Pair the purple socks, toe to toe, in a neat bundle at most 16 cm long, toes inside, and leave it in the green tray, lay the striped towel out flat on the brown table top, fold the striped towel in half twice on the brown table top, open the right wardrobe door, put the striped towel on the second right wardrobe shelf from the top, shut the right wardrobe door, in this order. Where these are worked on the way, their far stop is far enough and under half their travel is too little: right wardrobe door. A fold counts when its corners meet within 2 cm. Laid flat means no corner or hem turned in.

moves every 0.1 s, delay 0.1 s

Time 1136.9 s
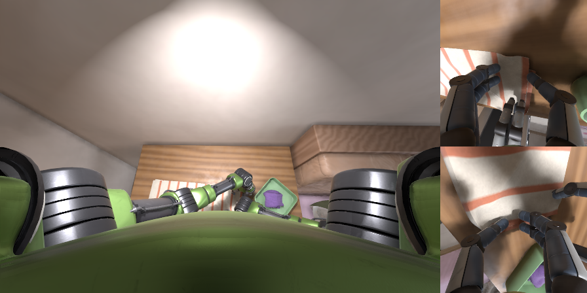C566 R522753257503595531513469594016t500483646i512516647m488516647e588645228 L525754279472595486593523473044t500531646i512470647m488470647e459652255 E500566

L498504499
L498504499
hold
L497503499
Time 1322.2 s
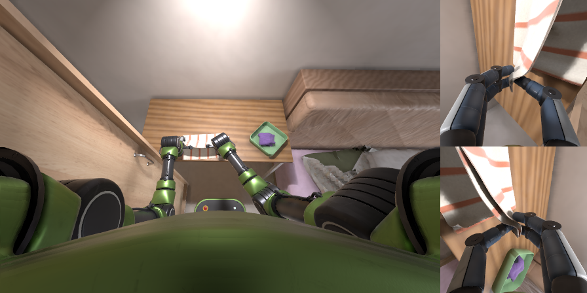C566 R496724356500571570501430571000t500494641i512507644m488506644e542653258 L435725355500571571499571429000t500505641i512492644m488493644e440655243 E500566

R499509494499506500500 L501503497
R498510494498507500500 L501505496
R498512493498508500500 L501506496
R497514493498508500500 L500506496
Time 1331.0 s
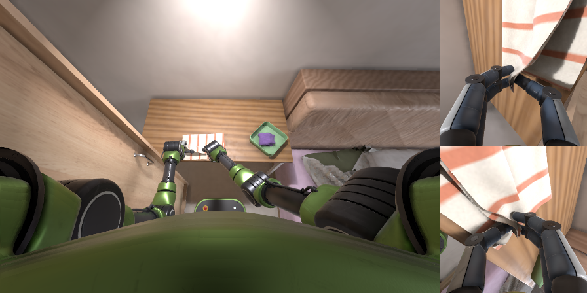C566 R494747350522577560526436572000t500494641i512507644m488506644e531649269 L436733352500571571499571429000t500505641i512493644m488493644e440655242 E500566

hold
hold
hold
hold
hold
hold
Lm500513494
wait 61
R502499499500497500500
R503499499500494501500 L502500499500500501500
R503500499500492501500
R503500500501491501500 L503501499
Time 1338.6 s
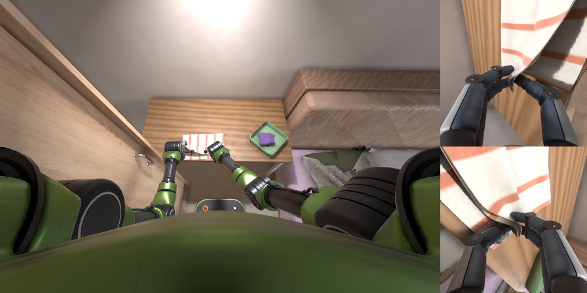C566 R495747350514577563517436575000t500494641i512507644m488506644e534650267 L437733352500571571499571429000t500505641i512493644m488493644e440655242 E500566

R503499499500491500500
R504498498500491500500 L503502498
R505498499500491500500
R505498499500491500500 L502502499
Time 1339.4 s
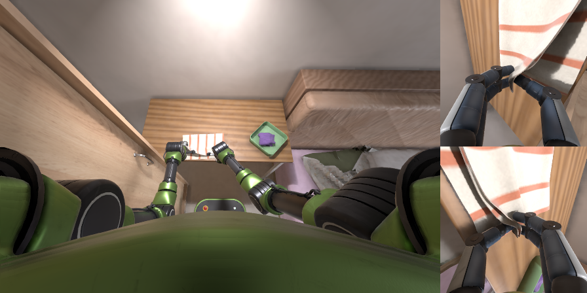C566 R496747349501577564502436577000t500494641i512507644m488506644e538652263 L438735351500571571499571429000t500505641i512493644m488493644e440655243 E500566

R503499498500491500500 L503500498
R503499498500490500500 L503501498
R503499497501490500500 L503501498
R503500497501490500500 L503501498
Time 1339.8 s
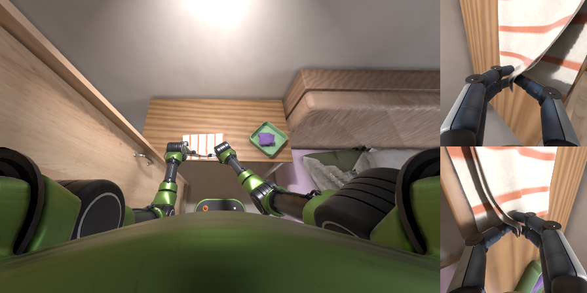C566 R497746349495577564494436577000t500494641i512507644m488506644e539652262 L439735351500571571499571429000t500505641i512493644m488493644e440655243 E500566

R503500497500490500500 L502501499
R503500498500489500500 L502502499
R503501498500489500500 L502502499
R503502499500489500500
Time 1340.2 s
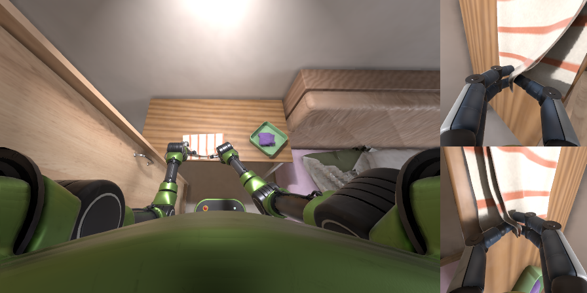C566 R498747348487577563486436575000t500494641i512507644m488506644e541653260 L439736351500571571499571429000t500505641i512493644m488493644e440655243 E500566

R503502499500490500500 L502501498
R503501499500491500500
R503501499500493500500
R502500499
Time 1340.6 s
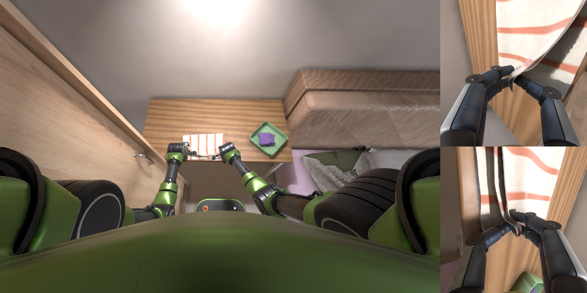C566 R498747348481577561478436573000t500494641i512507644m488506644e542653260 L440736351500571571499571429000t500505641i512493644m488493644e440655243 E500566

hold
hold
hold
R500496499
R500492499500501499500 L500498499
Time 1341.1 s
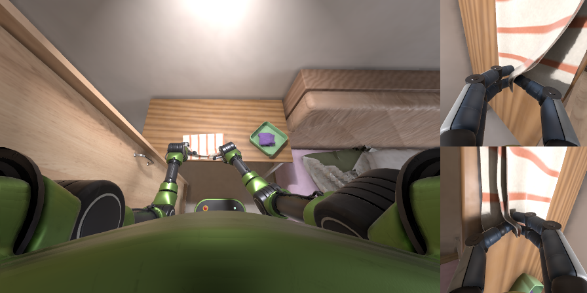C566 R498747348479577561476436573000t500494641i512507644m488506644e542653259 L440737351500571571499571429000t500505641i512493644m488493644e440655243 E500566

R499486499500502499500 L500496499
R499482500501503499500 L500494499
R500480501501505500500 L500494499500500499500
R501480501502506500500 L500494498
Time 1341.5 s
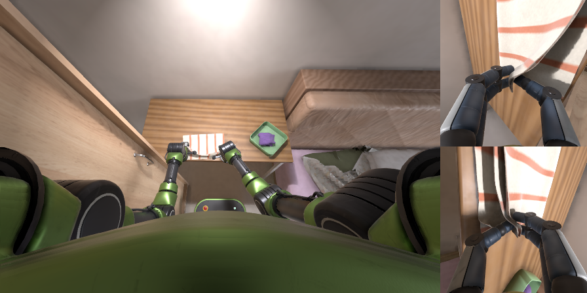C566 R498743348481577561477436573000t500494641i512507644m488506644e543653258 L440736351500571571499571429000t500505641i512493644m488493644e440655242 E500566

R501481501502508501500 L499494498
R500482501502508500500 L499494498
R499482502503509501500 L498494499
R498483503503509500500 L498493499
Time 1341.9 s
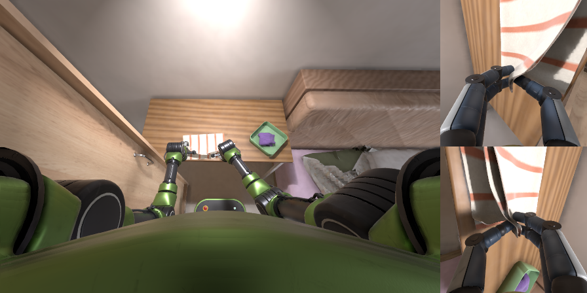C566 R498738349486575564483434574000t500494641i512507644m488506644e544654256 L439734351500571571499571429000t500505641i512493644m488493644e440655242 E500566

R497484503503509501500 L497493499
R497486503503509500500 L496494499
R496487503503509501500 L496494499
R497489503503509500500 L496494499
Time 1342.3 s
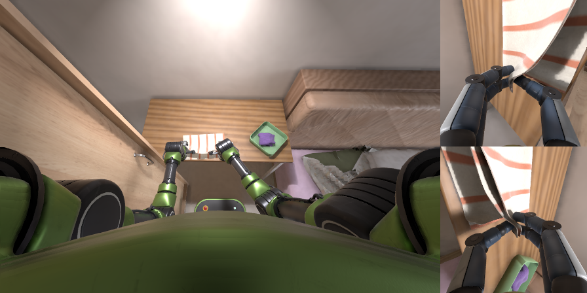C566 R498733350492573567490432573000t500494641i512507644m488506644e544654255 L438732350501571571499571429000t500505641i512493644m488493644e440655241 E500566

R496491503503508501500 L495494499
R497493503503508500500 L495495498
R498495502502507500500 L496496499
R499497502502505500500 L497497499
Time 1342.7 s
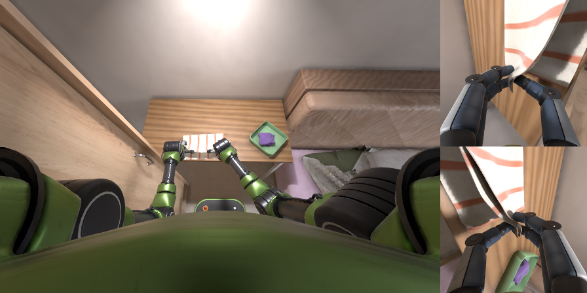C566 R497730351498571570497430571000t500494641i512507644m488506644e543654255 L437731350501571571500571429000t500505641i512493644m488493644e440655241 E500566

hold
hold
hold
R500499499
L500499499
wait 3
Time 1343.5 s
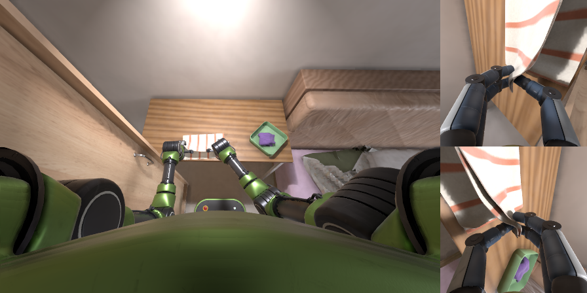C566 R496730352500570571500429570000t500494641i512507644m488506644e543654256 L436730350500571571499571429000t500505641i512493644m488493644e440655240 E500566

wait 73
R500502498499501500500
R499504497499502500500 L501500500
R498507496498504501500 L501501500
R498510496498505501500 L500502501
R498513495498506501500 L500503500
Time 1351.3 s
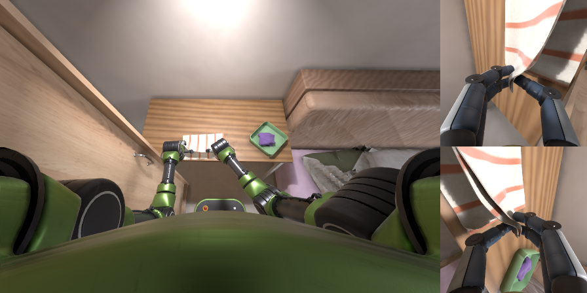C566 R496731351502571570502430571000t500494641i512507644m488506644e542654256 L436730351500571571500571429000t500505641i512493644m488493644e440655241 E500566

R497516495497506500500 L501504500
R497518495497507500500 L501505499
R496519495497507500500 L501505499
R497519495497507501500 L501505499
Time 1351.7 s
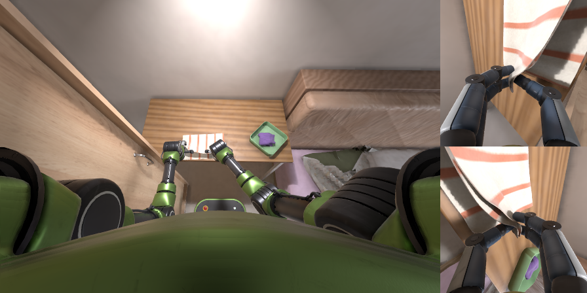C566 R495736350506573568507432573000t500494641i512507644m488506644e540653259 L436732351500571571500571429000t500505641i512493644m488493644e440655241 E500566

R498519495497506501500 L502505499
R499518496497505501500 L502504499
R501518496497504501500 L502504499
R501515497
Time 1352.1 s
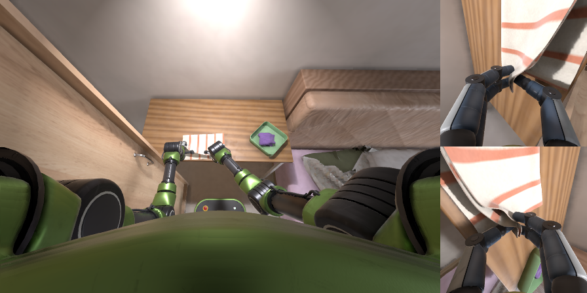C566 R494743349510576565512434575000t500494641i512507644m488506644e537652262 L437734351500571571500571429000t500505641i512493644m488493644e440655242 E500566

R501511498498502500500 L501502499
R501507498
R500503499 L501500499
hold
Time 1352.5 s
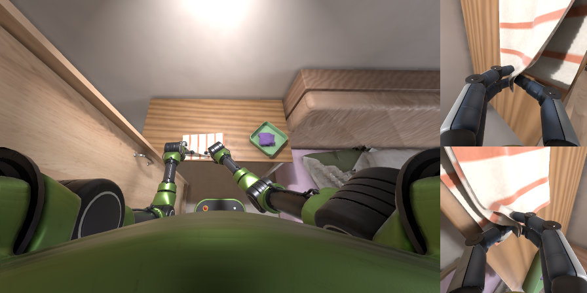C566 R495746348511577563514436575000t500494641i512507644m488506644e536651264 L437734351500571571500571429000t500505641i512493644m488493644e440655242 E500566

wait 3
R501500500500498501500
R502500501500496501500 L501500499500500501500
R503500501500494501500 L502500499
R504499500500493500500 L503500499
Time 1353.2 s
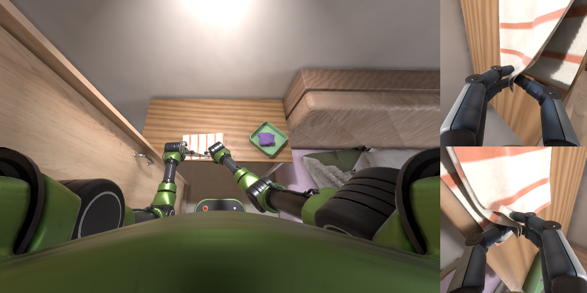C566 R495747348510577563513436576000t500494641i512507644m488506644e536651265 L437734351500571571499571429000t500505641i512493644m488493644e440655242 E500566

R504498499500492500500 L503500499
R505498498500492500500 L503501499
R505499498501492500500 L503502499
R505500498501492500500 L503502499
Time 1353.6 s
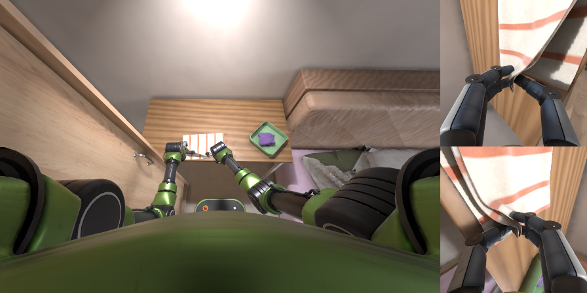C566 R495746349505577564507436577000t500494641i512507644m488506644e537652263 L437735351500571571499571429000t500505641i512493644m488493644e440655242 E500566

R504500498501492500500 L503501499
R504499498500492500500 L503501499
R504499498500492500500 L503501499
R505500498500492500500 L503501499
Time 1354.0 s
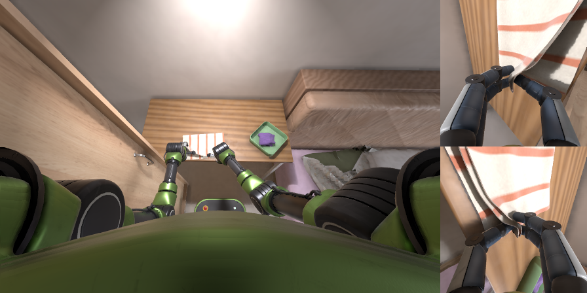C566 R496746348499577564500436577000t500494641i512507644m488506644e539652261 L438735351500571571499571429000t500505641i512493644m488493644e440655242 E500566

R505500498500492500500 L503501499
R505500499500491500500 L503501499
R504500499500491500500 L503502499
R504500499500492500500 L503502499
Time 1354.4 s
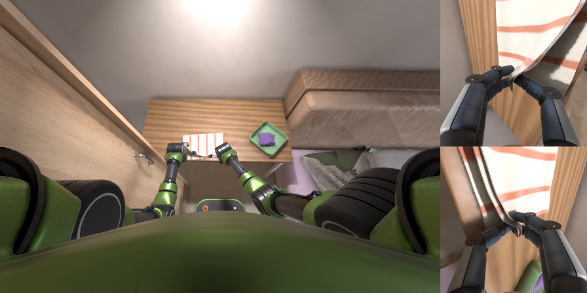C566 R498746348494577564493436577000t500494641i512507644m488506644e541653260 L439736351500571571499571429000t500505641i512493644m488493644e440655242 E500566

R503501498500494500500
R503502498i500487494 L502500499
R502503499 L501500500
hold
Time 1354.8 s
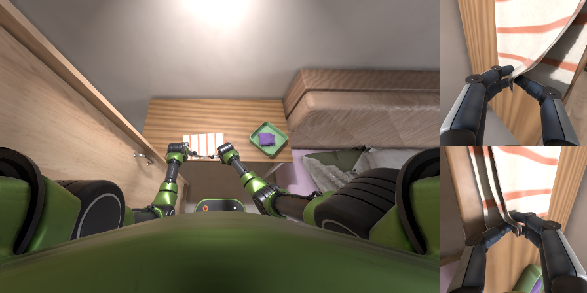C566 R498747348489577563488436576000t500494641i512507644m488506644e541653259 L440737351500571571499571429000t500505641i512493644m488493644e440655243 E500566

hold
hold
R501500499
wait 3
R500500499
R500501499
R499502499
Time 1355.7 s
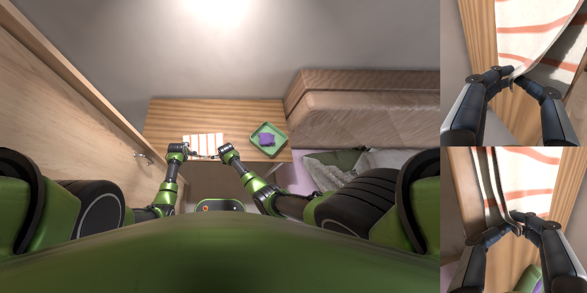C566 R499747348489577563487436576000t500494641i512507644m488506644e541653260 L440737351500571571499571429000t500505641i512493644m488493644e440655243 E500566

hold
R500502499
hold
hold
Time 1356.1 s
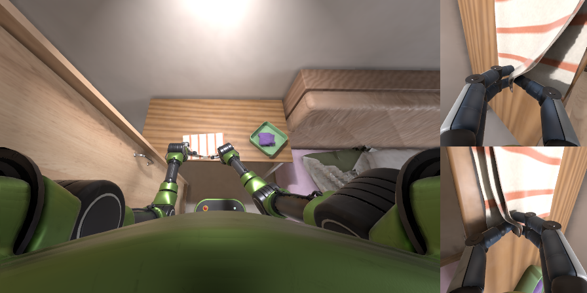C566 R499748348488577563488436576000t500494641i512507644m488506644e541653260 L440737351500571571499571429000t500505641i512493644m488493644e440655243 E500566

hold
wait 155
R500497500
R500494499 L500498499
R500490499501501499500 L500496499
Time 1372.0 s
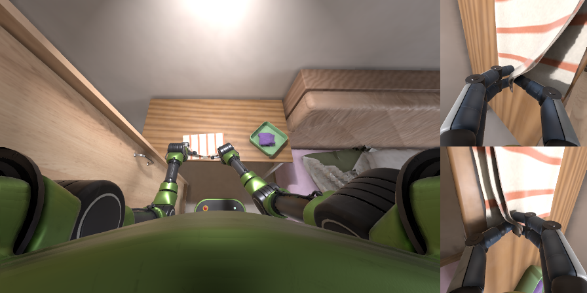C566 R499748348489577563487436576000t500494641i512507644m488506644e541653260 L440737351500571571499571429000t500505641i512493644m488493644e440655243 E500566

R500486499 L499495499
R499482499501502499500 L499494498501500499500
R499480499 L499494498
R498480501502504500500 L499493498
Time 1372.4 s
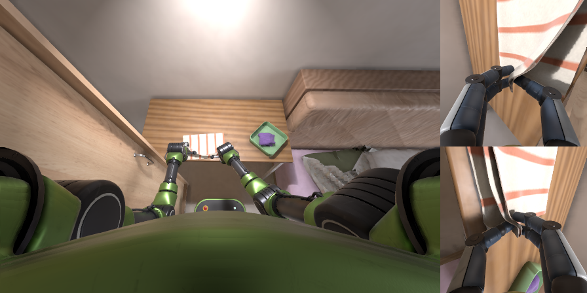C566 R499744347490577564488436576000t500494641i512507644m488506644e542653258 L439736351500571571499571429000t500505641i512493644m488493644e440655242 E500566

R498481502503505500500 L499494498500500500500
R498482502503506500500 L498494498
R498482503504506500500 L496494499
R497483504504507500500 L495494498
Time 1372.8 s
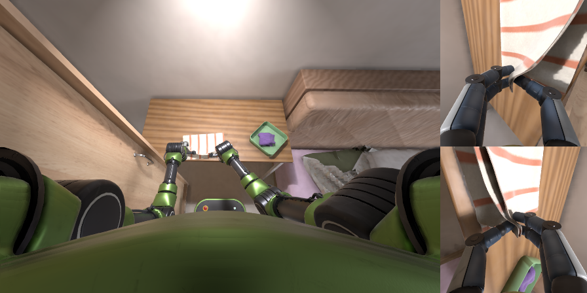C566 R498738348493575566492434575000t500494641i512507644m488506644e543654256 L439734350500570571499571430000t500505641i512493644m488493644e440655241 E500566

R496484505504507501500 L495494498
R495486506504506501500 L495495498
R495488505503506501500 L495495499
R496491504503505500500 L496496499
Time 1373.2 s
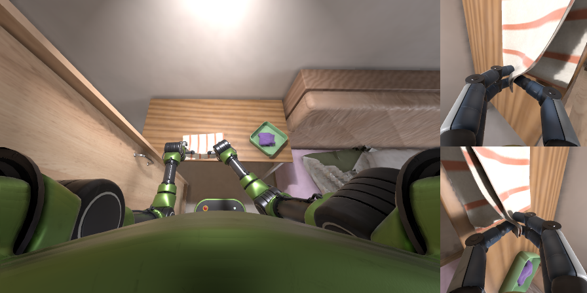C566 R497733350498572569497431572000t500494641i512507644m488506644e543654255 L437732350500571571499571429000t500505641i512493644m488493644e440655241 E500566

R497493504 L496497499
hold
R499497501501501500500
L500499499
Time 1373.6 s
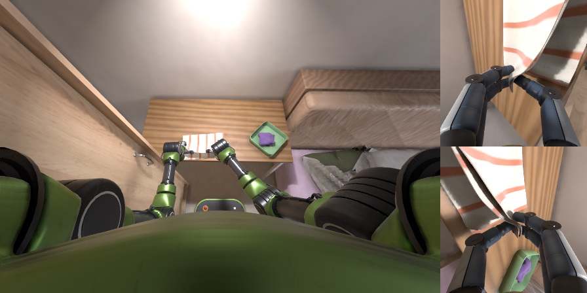C566 R496731351500571571500429571000t500494641i512507644m488506644e542654256 L436732350500570571499571430000t500505641i512493644m488493644e440655240 E500566

hold
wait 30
R500500499501499498500
R500500499503497496500
R499501498505495494500
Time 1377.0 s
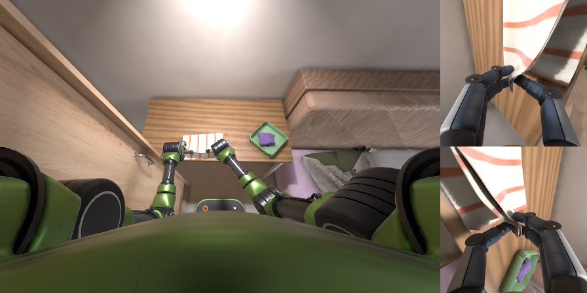C566 R496731352501570571500429570000t500494641i512507644m488506644e542654256 L436732350500570571499571430000t500505641i512493644m488493644e440655240 E500566

R499502498507493491500 L501499499
R499502497509491489500
R499503497511489487500 L502499499
R499503496511489486500 L502499498
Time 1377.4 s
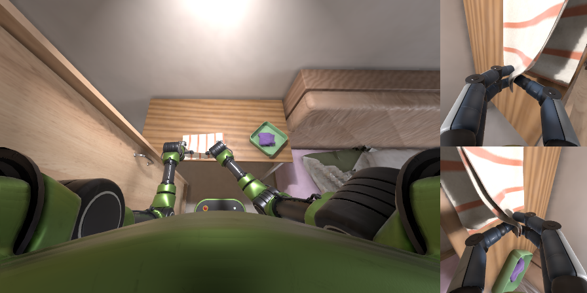C566 R495732351502566575489425565000t500494641i512507644m488506644e542654255 L436732350500570571499571430000t500505641i512493644m488493644e440655240 E500566

R499503497512489486500
R499503497512489486500
R499503497512488486500
R499503496512488486500 L501500499
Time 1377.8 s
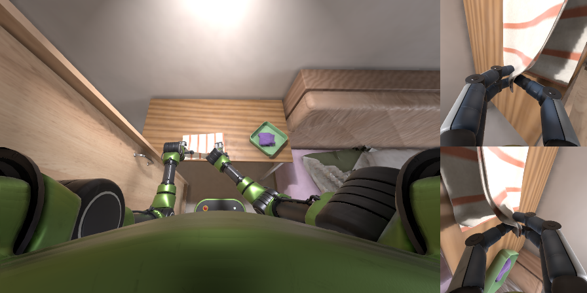C566 R495733351501556583470421553000t500494641i512507644m488506644e542654254 L436731350500570571499571430000t500505641i512493644m488493644e440655240 E500566

R499502496512488486500
R499503496511489486500
R499503497511489486500 L501500499
R499503498511489486500
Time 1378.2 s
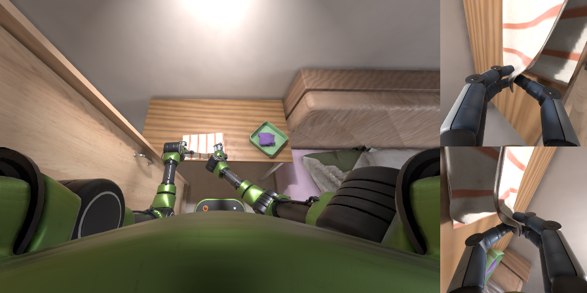C566 R495734350498545589452421539000t500494641i512507644m488506644e541654253 L437732350500570571499571430000t500505641i512493644m488493644e440655240 E500566

R500503498512489486500 L501500499
R499503498512488486500
R500504497512489486500 L502500499
R499503497512489486500
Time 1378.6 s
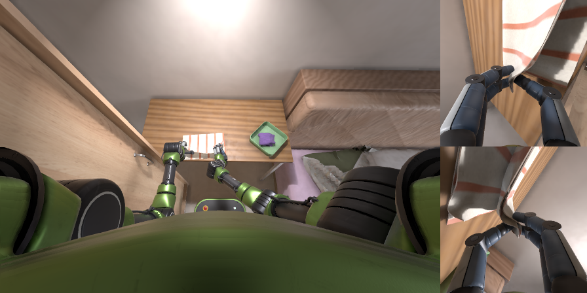C566 R494735350493534594437426522000t500494641i512507644m488506644e540654254 L437732350500570571499571430000t500505641i512493644m488493644e440655240 E500566

R499503497512489486500 L502499499
R499503497511489486500 L502499499
R499503498510490487500
R499502498508492490500
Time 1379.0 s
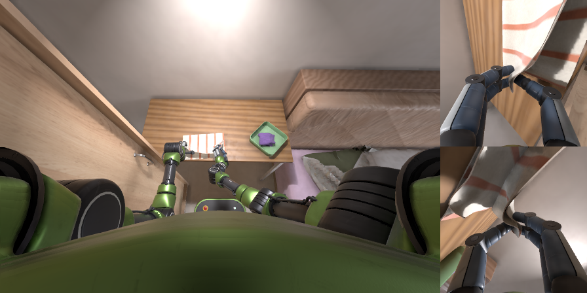C566 R494736350486524596424435505000t500494641i512507644m488506644e538653255 L437732350500570571499571430000t500505641i512493644m488493644e440655240 E500566

R499501498506493492500
R500501498
hold
hold
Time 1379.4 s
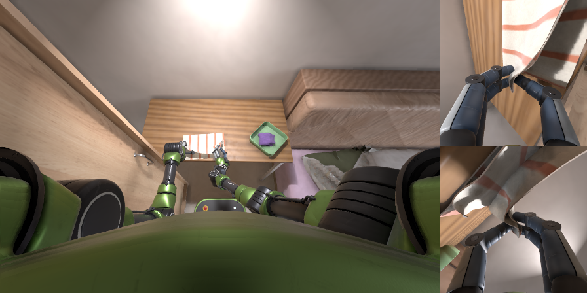C566 R493736349480518596418443494000t500494641i512507644m488506644e535653256 L437732350500570571499571430000t500505641i512493644m488493644e440655240 E500566

hold
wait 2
R501499499500501501500
R501499500499501502500
R500499500498502503500 L500500498500499500500
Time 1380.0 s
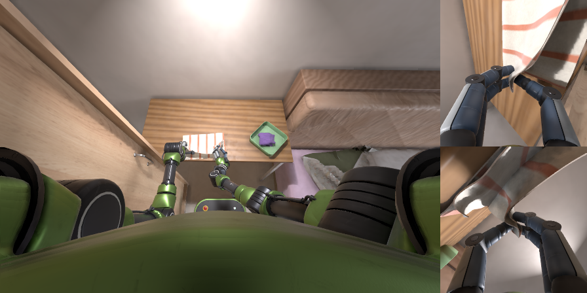C566 R493736349480518596418443494000t500494641i512507644m488506644e535653257 L437732350500570571499571430000t500505641i512493644m488493644e440655240 E500566

R500499500497503504500
R500499499497503505500 L500501497501499500500
R500499499496504506500 L500501497501499500500
R500499498496504506500 L499501496501499500500
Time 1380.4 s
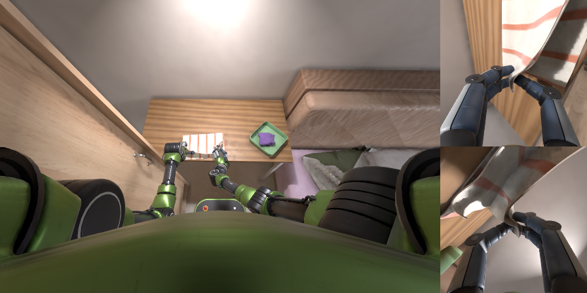C566 R493736349482520596421439498000t500494641i512507644m488506644e536653256 L437732349500570571500571430000t500505641i512493644m488493644e440655240 E500566

R500499499495504507500 L499501496501499500500
R500500499495504506500 L499501496501499500500
R500499499495504507500 L499501496501499500500
R500499500495504507500 L500501496
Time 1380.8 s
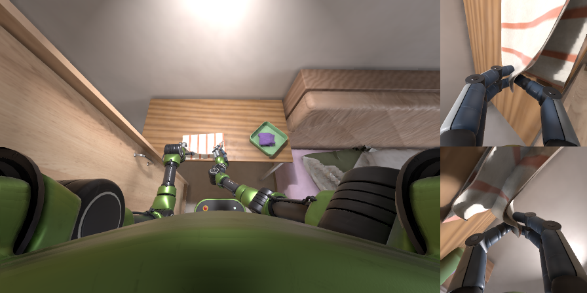C566 R493736349485524596425434505000t500494641i512507644m488506644e537653255 L437733348499570572501572430000t500505641i512493644m488493644e440655239 E500566

R500499500495504507500 L500502496501498500500
R500499500495505507500 L500502496
R500499499495505506500 L499502496
R500499499495505506500 L499502496501499500500
